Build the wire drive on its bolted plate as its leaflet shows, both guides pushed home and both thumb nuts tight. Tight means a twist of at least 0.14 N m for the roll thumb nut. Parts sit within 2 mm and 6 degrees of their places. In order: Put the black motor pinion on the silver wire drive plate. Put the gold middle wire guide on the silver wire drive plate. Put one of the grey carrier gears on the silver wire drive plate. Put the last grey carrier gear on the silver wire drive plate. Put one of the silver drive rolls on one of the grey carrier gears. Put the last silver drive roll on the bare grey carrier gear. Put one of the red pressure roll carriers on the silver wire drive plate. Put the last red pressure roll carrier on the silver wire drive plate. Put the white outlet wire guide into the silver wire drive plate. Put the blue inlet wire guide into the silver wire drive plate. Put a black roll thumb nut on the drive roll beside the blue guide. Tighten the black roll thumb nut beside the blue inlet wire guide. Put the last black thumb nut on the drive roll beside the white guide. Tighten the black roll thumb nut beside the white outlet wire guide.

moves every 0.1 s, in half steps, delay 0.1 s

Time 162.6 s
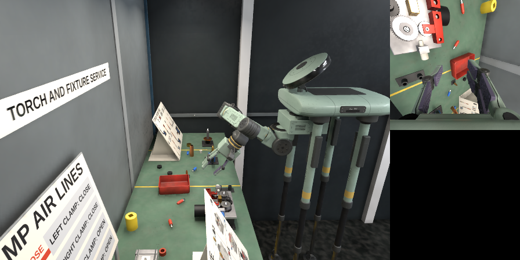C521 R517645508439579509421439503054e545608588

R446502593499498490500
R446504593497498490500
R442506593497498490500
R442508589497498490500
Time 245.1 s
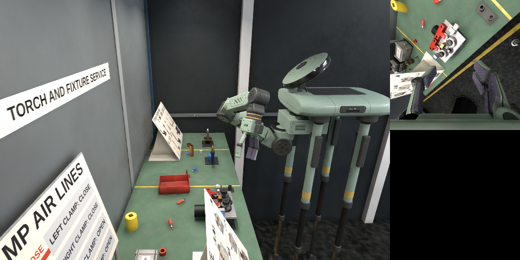C521 R552625494476592468571539559080e545608593

done
